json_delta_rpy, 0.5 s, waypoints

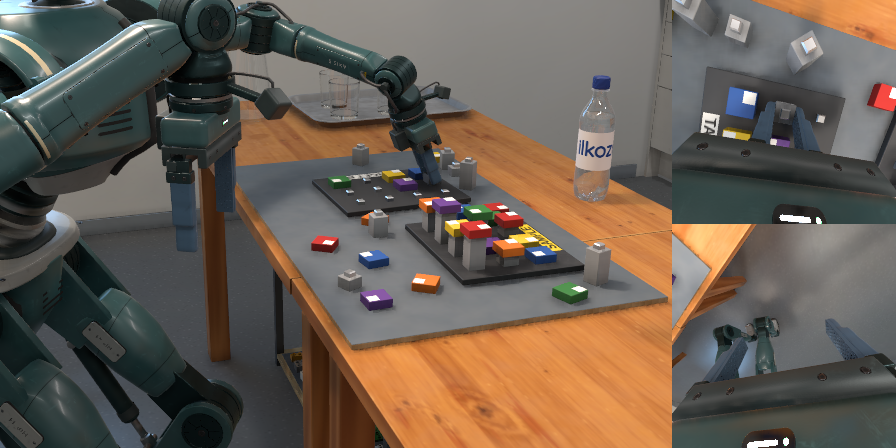R 355 -324 974, 0 0 -100, 0 -100 0, 110. L 504 489 783, 32 20 -93, 53 -85 0, 25. Base. Camera 678 -1183 1308, -20 92 -35, 98 21 0

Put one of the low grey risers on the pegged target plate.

{"right": {"position": {"x": 0.1, "y": 0.0, "z": 0.0}}, "left": {"position": {"x": 0.1, "y": -0.3, "z": -6.9}, "rotation": {"roll": 0.0, "pitch": 0.0, "yaw": -0.6}, "grip": 0.36}, "base": {"forward": 0.1, "left": 0.1, "turn_left": 0.0}}
